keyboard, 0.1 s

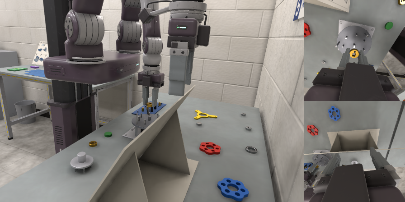R 65 95 419, 0 100 -1, -29 -1 -96, 94. L 4 265 797, 0 100 1, -92 0 39, 29. Base. Camera 409, 1 31 95, 100 -4 0

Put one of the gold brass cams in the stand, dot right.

L> f5 x28
